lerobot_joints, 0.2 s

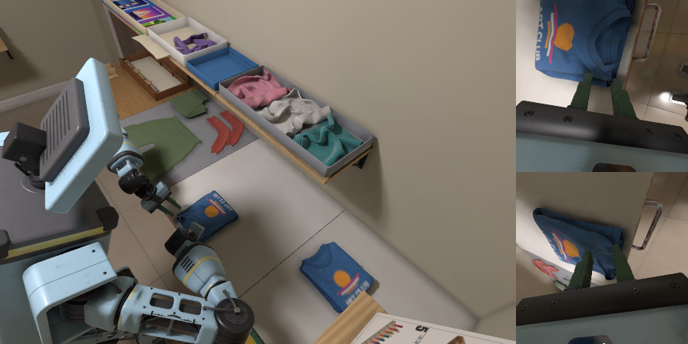R joints 96 51 -103 137 32 -60 -7, 394 -114 828, 42 37 -83, -84 -19 -51, 30. L joints 99 36 -106 134 30 -66 16, 385 46 828, 42 -37 -82, -89 0 -46, 30. Torso joints 417. Base. Camera 189 -659 1831, 44 49 -75, 77 -64 3
{"right_j1.pos": 95.8, "right_j2.pos": 50.9, "right_j3.pos": -102.5, "right_j4.pos": 136.7, "right_j5.pos": 31.6, "right_j6.pos": -59.8, "right_j7.pos": -7.5, "right_grip.pos": 27, "left_j1.pos": 99.1, "left_j2.pos": 36.1, "left_j3.pos": -106.3, "left_j4.pos": 133.8, "left_j5.pos": 29.5, "left_j6.pos": -66.3, "left_j7.pos": 15.7, "left_grip.pos": 27, "t1.pos": 416.6, "forward.pos": 0.0, "left.pos": 0.0, "turn_left.pos": 0.0}

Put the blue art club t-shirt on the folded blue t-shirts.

{"right_j1.pos": 99.7, "right_j2.pos": 53.2, "right_j3.pos": -102.6, "right_j4.pos": 137.3, "right_j5.pos": 39.3, "right_j6.pos": -58.0, "right_j7.pos": -9.9, "right_grip.pos": 29, "left_j1.pos": 102.2, "left_j2.pos": 38.6, "left_j3.pos": -105.0, "left_j4.pos": 134.9, "left_j5.pos": 36.8, "left_j6.pos": -64.4, "left_j7.pos": 13.5, "left_grip.pos": 29, "t1.pos": 415.6, "forward.pos": 0.0, "left.pos": 0.0, "turn_left.pos": 0.0}
